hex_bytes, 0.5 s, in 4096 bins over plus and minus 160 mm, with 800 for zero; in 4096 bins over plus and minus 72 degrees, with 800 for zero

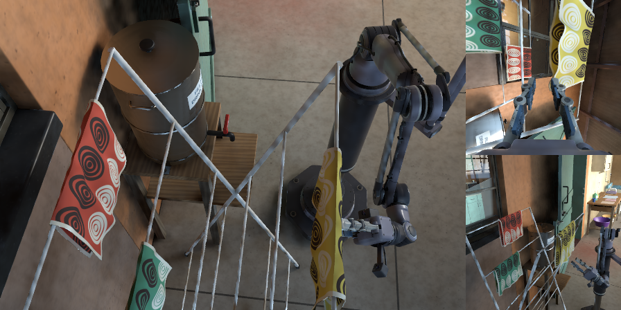R 173 903 342, -77 -63 -14, 64 -76 -9, 30. Camera 1940, -4 87 50, 100 4 0

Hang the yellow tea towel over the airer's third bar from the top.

A4C92BA5656E97F6F0B78
